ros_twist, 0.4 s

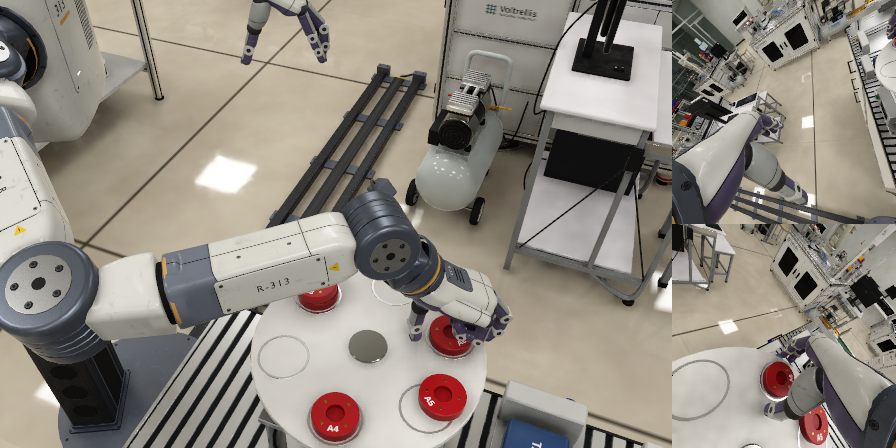R 638 -468 1117, 0 0 -100, 100 0 0, 76, tips 15 2 124, 24 92 125, 6 92 125, -10 40 66, -22 39 60. L 449 -52 1288, 0 0 -100, -100 0 0, 96, tips 15 12 123, 21 -106 124, 4 -106 125, -13 -107 122, -28 -104 102. Base. Camera 451 -916 1746, 6 72 -69, 100 -9 0

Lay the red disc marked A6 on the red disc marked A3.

right_twist: {linear: {x: 0.000, y: 0.000, z: 0.000}, angular: {x: 0.00, y: 0.00, z: 0.00}}
right_gripper: {position: 0.065}
right_thumb: {thumb_x: -0.001, thumb_y: 0.014, thumb_z: 0.000}
right_index: {index_x: 0.000, index_y: -0.012, index_z: 0.000}
right_middle: {middle_x: 0.000, middle_y: -0.014, middle_z: 0.000}
right_ring: {ring_x: 0.000, ring_y: 0.000, ring_z: 0.000}
right_little: {little_x: 0.000, little_y: 0.000, little_z: 0.000}
left_twist: {linear: {x: 0.000, y: 0.000, z: 0.000}, angular: {x: 0.00, y: 0.00, z: 0.00}}
left_gripper: {position: 0.096}
left_thumb: {thumb_x: 0.000, thumb_y: 0.000, thumb_z: 0.000}
left_index: {index_x: 0.000, index_y: 0.000, index_z: 0.000}
left_middle: {middle_x: 0.000, middle_y: 0.000, middle_z: 0.000}
left_ring: {ring_x: 0.000, ring_y: 0.000, ring_z: 0.000}
left_little: {little_x: 0.000, little_y: 0.000, little_z: 0.000}
cmd_vel: {linear: {x: 0.000, y: 0.000}, angular: {z: 0.000}}
